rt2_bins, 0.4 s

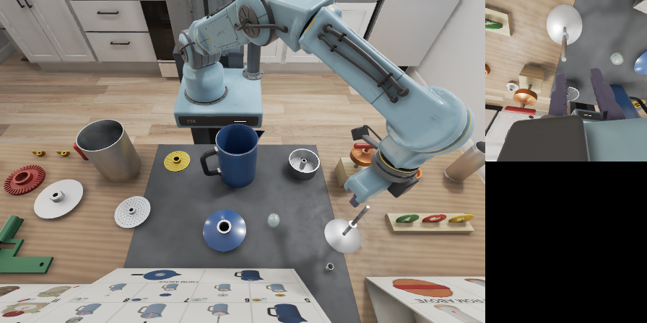R 598 394 194, 0 -1 -100, 48 -88 1, 30. Camera 844 136 615, -61 1 -79, 0 100 1

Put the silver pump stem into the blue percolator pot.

0 132 135 124 129 128 128 149
